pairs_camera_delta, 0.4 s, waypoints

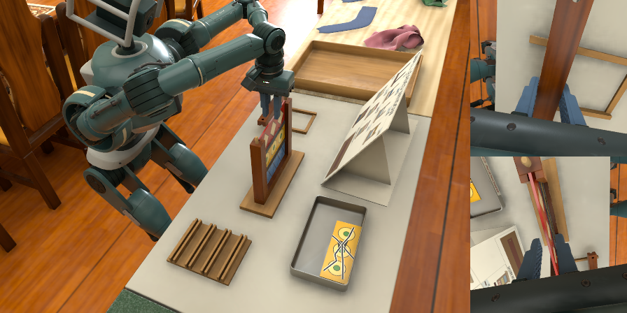R 95 -115 1052, 9 74 67, -89 -23 38, 21. L 138 -178 1432, 9 74 67, 89 23 -38, 30. Base. Camera 887, -9 -74 -67

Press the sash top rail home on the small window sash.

R: position x=-41 y=-16 z=-62 rotation rx=-0.1 ry=+0.0 rz=+0.0 grip=+43 | L: position x=-7 y=-64 z=-59 rotation rx=+0.1 ry=+0.0 rz=+0.1 grip=-29 | base forward=+0 left=+0 turn_left=+0.0
